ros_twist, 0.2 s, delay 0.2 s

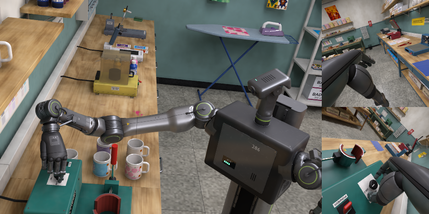R 755 -431 194, 10 4 -99, 34 94 7, 28, tips 18 24 148, 18 88 149, 7 52 89, -12 48 79, -25 46 71. L 432 407 381, 43 -5 -90, -61 -75 -25, 114, tips 18 13 147, 25 -124 148, 5 -124 149, -15 -125 145, -33 -123 122. Camera 1293 464 1102, -67 -55 -49, -68 72 12

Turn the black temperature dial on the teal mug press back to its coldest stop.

right_twist: {linear: {x: -0.001, y: 0.003, z: 0.003}, angular: {x: 0.00, y: 0.00, z: 0.00}}
right_gripper: {position: 0.024}
right_thumb: {thumb_x: 0.002, thumb_y: 0.016, thumb_z: -0.003}
right_index: {index_x: -0.004, index_y: -0.021, index_z: 0.000}
right_middle: {middle_x: 0.000, middle_y: 0.000, middle_z: 0.000}
right_ring: {ring_x: 0.000, ring_y: 0.000, ring_z: 0.000}
right_little: {little_x: 0.000, little_y: 0.000, little_z: 0.000}
left_twist: {linear: {x: 0.000, y: 0.000, z: 0.000}, angular: {x: 0.00, y: 0.00, z: 0.00}}
left_gripper: {position: 0.114}
left_thumb: {thumb_x: 0.000, thumb_y: 0.000, thumb_z: 0.000}
left_index: {index_x: 0.000, index_y: 0.000, index_z: 0.000}
left_middle: {middle_x: 0.000, middle_y: 0.000, middle_z: 0.000}
left_ring: {ring_x: 0.000, ring_y: 0.000, ring_z: 0.000}
left_little: {little_x: 0.000, little_y: 0.000, little_z: 0.000}
